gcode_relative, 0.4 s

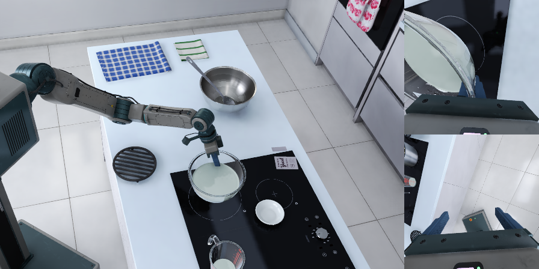R 444 -381 362, 31 14 -94, -31 -92 -23, 110. L 661 521 102, 41 -5 -91, -51 81 -28, 9. Camera 1055 -593 1578, -26 61 -75, 88 47 8

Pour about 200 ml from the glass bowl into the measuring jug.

T2 G91 G1 X9.3 Y-4.2 Z5.2 A0.3 B0.5 C-1.5 S0.0
